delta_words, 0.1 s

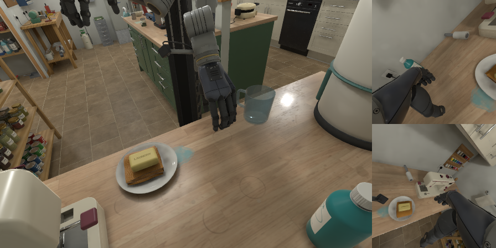R -208 61 495, 0 100 0, -33 0 -94, 96, tips 15 -12 123, 21 106 124, 4 106 125, -13 107 122, -28 104 102. L 41 316 393, 0 100 1, -27 0 96, 70, tips 15 -4 124, 21 -89 125, 4 -89 125, -12 -90 122, -27 -92 108. Camera 487, -7 65 76, 99 10 0

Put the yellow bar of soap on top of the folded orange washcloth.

done
